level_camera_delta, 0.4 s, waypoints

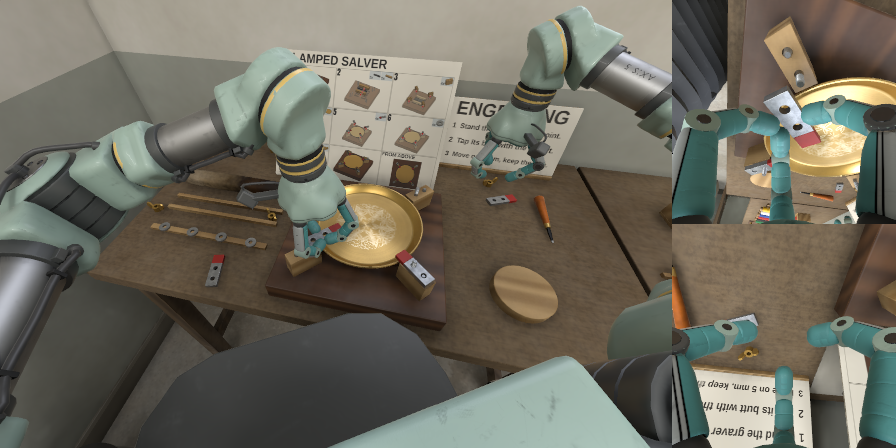R 332 373 469, 0 100 -1, -83 0 55, 48, tips 0 -35 137, 27 15 133, -26 15 133. L -20 367 280, 14 99 -2, -54 9 84, 16, tips 0 25 133, 9 -8 130, -7 -8 132. Base. Head -17 49. Camera 1288, 0 76 66, 100 0 0

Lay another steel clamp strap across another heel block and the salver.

R569537526500584500497t500503497i499499500m500500499 L500500500500500500485t500488493i500509496m500510496 B500500500 E501500
